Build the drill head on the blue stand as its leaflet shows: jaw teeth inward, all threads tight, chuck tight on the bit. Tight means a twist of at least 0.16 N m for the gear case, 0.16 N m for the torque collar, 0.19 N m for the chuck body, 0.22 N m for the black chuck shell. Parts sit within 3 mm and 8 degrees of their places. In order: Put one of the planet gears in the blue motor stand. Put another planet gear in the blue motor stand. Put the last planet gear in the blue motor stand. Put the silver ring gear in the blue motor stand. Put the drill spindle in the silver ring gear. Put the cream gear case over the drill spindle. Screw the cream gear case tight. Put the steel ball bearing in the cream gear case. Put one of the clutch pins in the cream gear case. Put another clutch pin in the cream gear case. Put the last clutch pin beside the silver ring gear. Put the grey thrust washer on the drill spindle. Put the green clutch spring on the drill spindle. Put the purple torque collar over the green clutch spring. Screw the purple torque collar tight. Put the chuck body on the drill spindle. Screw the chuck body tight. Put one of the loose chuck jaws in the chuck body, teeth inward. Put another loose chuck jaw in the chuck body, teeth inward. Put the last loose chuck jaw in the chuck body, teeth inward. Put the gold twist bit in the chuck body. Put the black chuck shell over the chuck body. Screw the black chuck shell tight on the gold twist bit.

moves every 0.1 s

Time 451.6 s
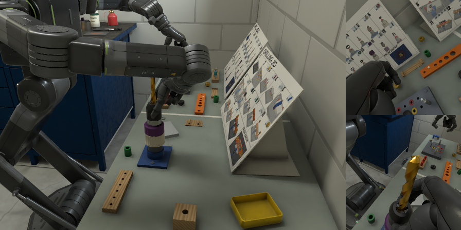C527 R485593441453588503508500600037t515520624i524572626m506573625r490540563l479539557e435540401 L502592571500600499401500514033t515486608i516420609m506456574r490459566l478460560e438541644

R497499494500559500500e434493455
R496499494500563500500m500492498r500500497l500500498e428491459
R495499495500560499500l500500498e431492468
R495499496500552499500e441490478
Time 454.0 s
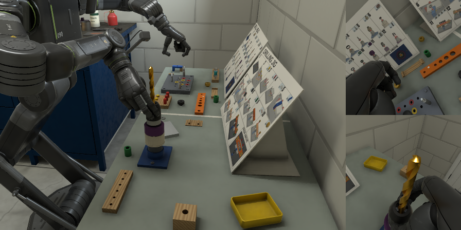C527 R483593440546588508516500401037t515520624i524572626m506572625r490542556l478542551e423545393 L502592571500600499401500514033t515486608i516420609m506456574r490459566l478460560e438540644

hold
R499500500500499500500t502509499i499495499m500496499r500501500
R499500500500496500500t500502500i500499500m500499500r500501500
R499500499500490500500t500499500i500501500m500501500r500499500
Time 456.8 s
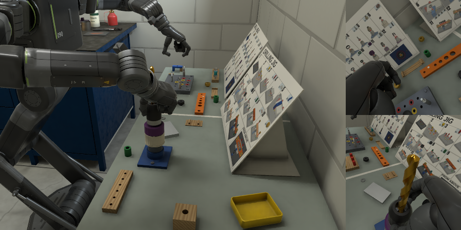C527 R484593440475588540585500553041t515518625i523574626m506574625r490541566l479539559e404540384 L502592571500600500401500514033t515486608i516420609m506456574r490459566l478460560e438540644

Rt500504500i500494500m500495500
R499499500500501500500t500503499i500497499m500498499
R499500499500506500500t501514497i499494498m500494498r500500498l500500498
R498500499500513500500t502525494i499489497m500490496r500500497l501500497
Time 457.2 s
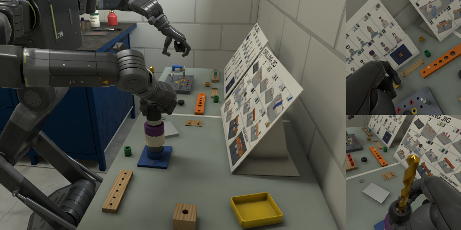C527 R484593440477588541587500549037t515520624i524573625m506573625r490541565l478539558e403539384 L502592571500600500401500514033t515486608i516420609m506456574r490459566l478460560e438540644

R498500499500518500500t502528493i499487497m499488496
R497499499500520500500i499485497m499487496r500500497l501501497
R498499499500520500500t502520495i499488498m499490497r500500497
R498499499500520500500t502518496i498489498l500500498
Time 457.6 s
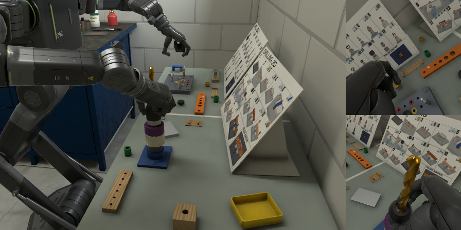C527 R484593440488588545597500525036t515521624i524572626m506572625r490540561l479540555e396538382 L502592571500600499401500514033t515486608i516420609m506456574r490459566l478460560e438540644

R498500500500519500500r500500497l500500498
R498500500500519500500l500500498
R498500500500519500500
R498500500500519501500m500491498r500501498l500501498
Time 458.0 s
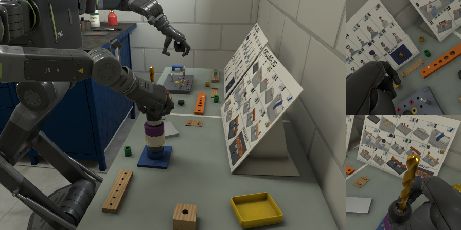C527 R484593440500588547600500501036t515521624i523572626m506572625r490540559l479540553e391537381 L502592571500600499401500514033t515486608i516420609m506456574r490459566l478460560e438540644

R498500500500520501500
R498500500500520501500
R498500500500520500500t502520495i499488497m500490497r499501499l500501499
R498500500500519500500t503523494i499487497m500488496r499501499
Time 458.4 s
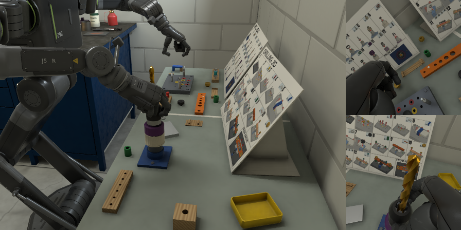C527 R484593440511588545597500475036t514521624i524572625m506572625r490542557l478541551e389537381 L502592571500600499401500514033t515486608i516420609m506456574r490459566l478460560e438540644

R498500500500519500500t504525493i498486497m500487496
R498500500500519500500t505527492i498485496m499486495r500501499
R499500500500516500500t506527492
R499500500500512500500t507526493r500501499e507499501
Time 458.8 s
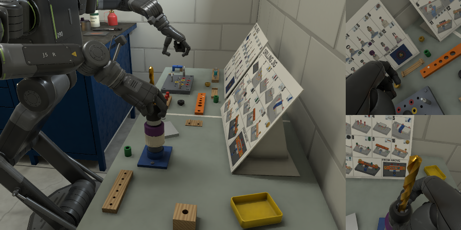C527 R483593440521588542589500455036t512521624i525572625m506573625r490543556l478542551e390538381 L502592571500600499401500514033t515486608i516420609m506456574r490459566l478460560e438540644

R500500499500508500500
R500500499500507500500
R500500500500499500500t509527493
hold
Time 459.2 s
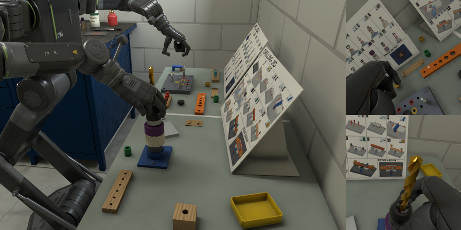C527 R483593440522588541588500452036t513521624i525572625m506573625r490543556l478542551e392537381 L502592571500600499401500514033t515486608i516420609m506456574r490459566l478460560e438540644

hold
hold
hold
R499499500500505500500
R499499500500509500500t509527492i497485496
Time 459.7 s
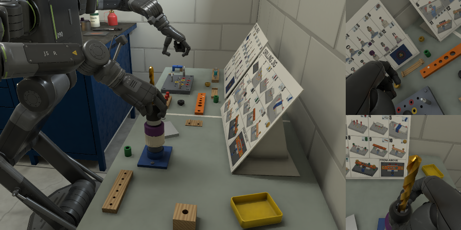C527 R483593440522588541588500452036t513521624i525572625m506573625r490543556l478542551e391537381 L502592571500600499401500514033t515486608i516420609m506456574r490459566l478460560e438540644

R499499500500509500500
hold
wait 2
Rt505514498i498493499m500492498
Rt500499500i500499500m500499500
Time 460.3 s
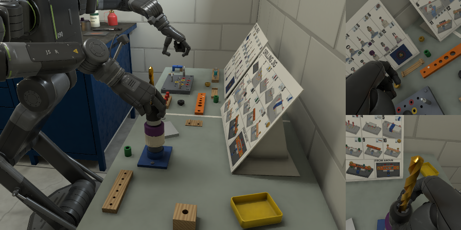C527 R483593440525588540584500446036t513521624i524572626m506573626r490543556l478542551e393538382 L502592571500600499401500514033t515486608i516420609m506456574r490459566l478460560e438540644

Ri500501500m500501500
Rt500499500i500502500m500501500
Rt500499500i500502500m500502500
Rt500498500i500502500m500503500
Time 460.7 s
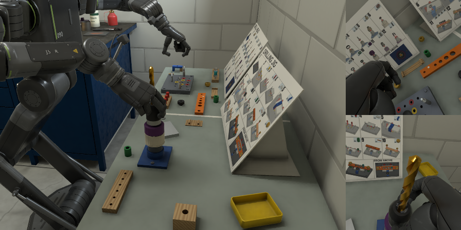C527 R483593440526588539584500445041t513518624i524575626m506575626r490543556l478542551e393538382 L502592571500600499401500514033t515486608i516420609m506456574r490459566l478460560e438540644

Rt501493500i500507500m500506500r500499504l500499503
Rt501494500
Rt501496500m500503499r500498507l501498506
Ri499501499
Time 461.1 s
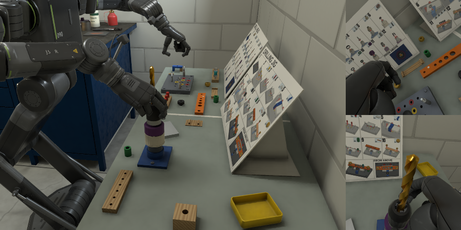C527 R483593440526588539584500445053t514513624i524581626m506581625r490541562l479540556e393538382 L502592571500600500401500514033t515486608i516420609m506456574r490459566l478460560e438540644

Rt501500500i499500500r500501503l500500503
Rr500500502l500500502
Rr500500502l500500502
Rr500499502
hold
R499497499
R496486494
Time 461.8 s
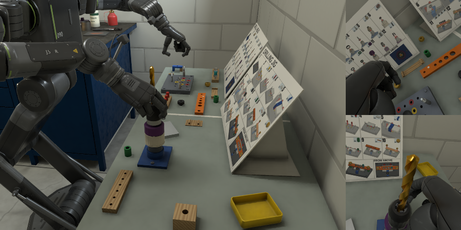C527 R483593440526588539584500445053t515513624i523581626m506581625r490541565l478539559e393538382 L502592571500600500401500514033t515486608i516420609m506456574r490459566l478460560e438540644

R492471487
R488455480
R484446476
R483442475
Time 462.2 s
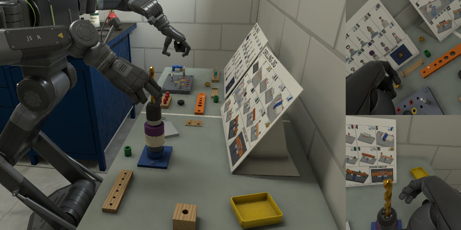C527 R479578433526588539583500445053t515513624i523581626m506581625r490541565l478539559e382534381 L502592571500600499401500514033t515486608i516420609m506456574r490459566l478460560e438540644

R483444476
R487452480
R490463484
R495479491
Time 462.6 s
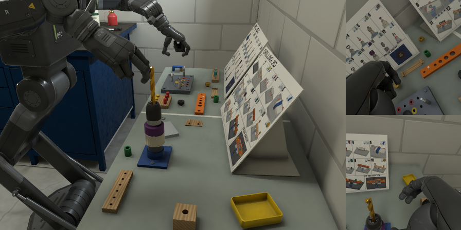C527 R473560426526588539584500445053t515513624i523581626m506581625r490541565l478539559e373532381 L501592571500600499401500514033t515486608i516420609m506456574r490459566l478460560e438540644

R498491496
hold
hold
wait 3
R502500501
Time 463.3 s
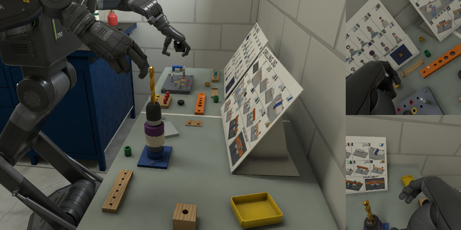C527 R473557424526588539584500445053t515513624i523581626m506581625r490541565l478539559e372532381 L502592571500600500401500514033t515486608i516420609m506456574r490459566l478460560e438540644

hold
hold
hold
hold
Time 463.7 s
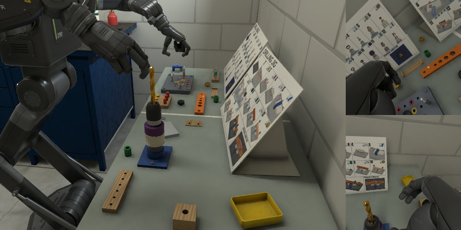C527 R473558425526588539584500445053t515513624i523581626m506581625r490541565l478539559e372532381 L502592571500600500401500514033t515486608i516420609m506456574r490459566l478460560e438540644

hold
hold
hold
hold
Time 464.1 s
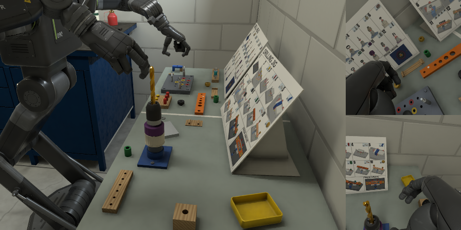C527 R473558425526588539584500445053t515513624i523581626m506581625r490541565l478539559e372532381 L502592571500600500401500514033t515486608i516420609m506456574r490459566l478460560e438540644

done
